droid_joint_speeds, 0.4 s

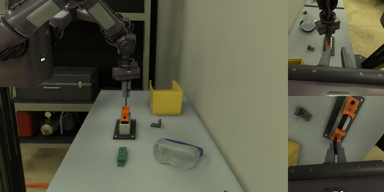R joints 128 0 -129 95 -49 35 -114, 467 17 144, 0 0 -100, -88 -47 0, 4. L joints -17 114 14 109 -19 67 -110, 442 207 311, -8 -87 -50, -100 9 0, 24. Torso joints 704. Base. Camera 505 -1014 460, 4 95 -30, 100 -3 2

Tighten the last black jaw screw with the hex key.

[-0.01, 0.01, 0.01, 0.00, -0.02, -0.01, 0.06, 1.00, 0.00, 0.00, 0.00, 0.00, 0.00, 0.00, 0.00, 0.78, 0.000, 0.000, 0.000, 0.000]
